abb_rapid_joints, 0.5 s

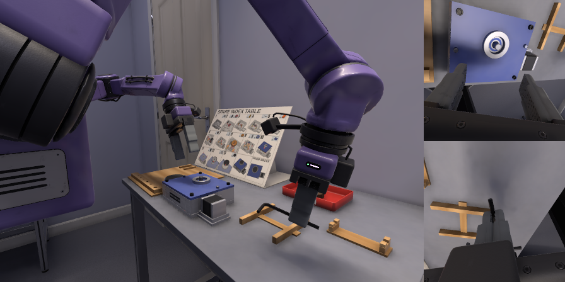R joints 153 -4 -25 122 53 -55 35, 402 -324 78, 0 24 -97, -95 -31 -7, 5. L joints 110 43 78 122 -51 -72 -84, 392 19 141, 1 -40 -92, 0 -92 40, 75. Torso joints 671. Base. Camera 86 -498 253, 61 78 -14, 79 -61 -2
T_ROB_R: MoveAbsJ [152.8,-3.9,-24.8,121.9,53.0,-55.0,34.5], vmax, fine, tool0;
T_ROB_R: g_MoveTo 4.6;
T_ROB_L: MoveAbsJ [110.3,42.5,77.9,122.5,-51.3,-71.8,-83.8], vmax, fine, tool0;
T_ROB_L: g_MoveTo 74.9;
Set_torso [671.2];
Set_base [0.0,0.0,0.0];

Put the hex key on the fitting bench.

T_ROB_R: MoveAbsJ [140.8,-4.0,-25.8,118.1,47.2,-37.3,21.1], vmax, fine, tool0;
T_ROB_R: g_MoveTo 0.0;
T_ROB_L: MoveAbsJ [111.8,47.3,66.7,121.2,-54.2,-87.8,-84.5], vmax, fine, tool0;
T_ROB_L: g_MoveTo 93.9;
Set_torso [672.1];
